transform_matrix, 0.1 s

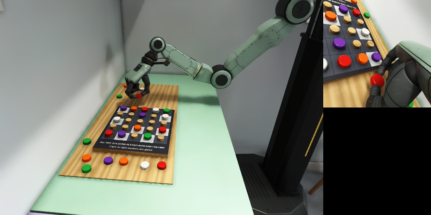R 744 23 57, 0 0 -100, 84 54 -1, 13, tips 23 33 128, 24 78 130, 8 53 81, -13 50 72. Base. Camera 672 979 527, -4 -87 -48, -100 4 1
matrix: -0.536 0.845 -0.005 0.744 0.845 0.536 -0.004 0.023 -0.001 -0.006 -1.000 0.057; gripper: 0.013; thumb: 0.023 0.033 0.128; index: 0.024 0.078 0.130; middle: 0.008 0.053 0.081; ring: -0.013 0.050 0.072
base: 0.000 0.000 0.000

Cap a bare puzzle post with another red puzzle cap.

matrix: -0.547 0.837 -0.005 0.754 0.837 0.547 0.001 0.074 0.003 -0.004 -1.000 0.059; gripper: 0.009; thumb: 0.022 0.034 0.128; index: 0.024 0.075 0.129; middle: 0.008 0.052 0.082; ring: -0.013 0.049 0.072
